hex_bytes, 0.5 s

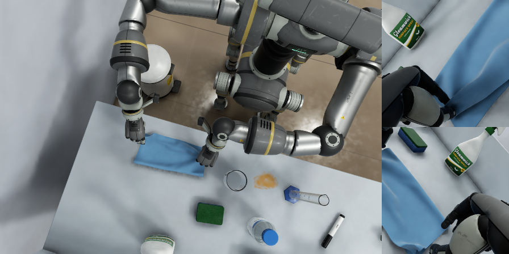R -165 974 140, 0 100 -5, 6 -5 -100, 16, tips 13 19 104, 13 59 105, 5 37 62, -9 34 56, -18 32 50. L 48 1033 71, 2 100 3, 50 -4 87, 0, tips 13 -35 104, 14 -47 105, 6 -38 55, -8 -35 49, -18 -35 44. Camera 1059, 0 99 17, 100 0 0

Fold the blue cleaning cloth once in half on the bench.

7FF7FF800800800800CE68008008008008008008008008008008008008008008007ED79985E7F88097B8FE4800800800800800800800800800800800800800800800
